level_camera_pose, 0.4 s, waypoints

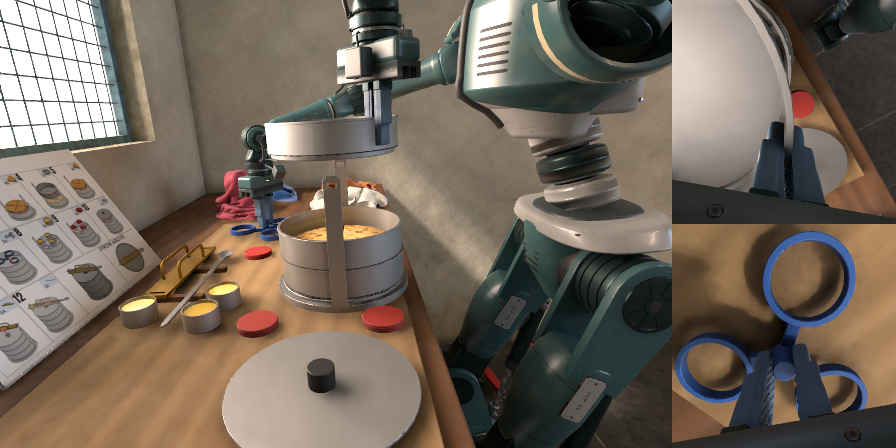R -197 258 961, 0 100 0, -55 0 -83, 17. L 58 38 562, 0 100 0, 66 0 -75, 3. Base. Camera 306, -2 28 96, 100 6 0
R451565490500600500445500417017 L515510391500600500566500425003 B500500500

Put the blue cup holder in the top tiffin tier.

R458543476500600500445500417000 L515512390499600501566501425000
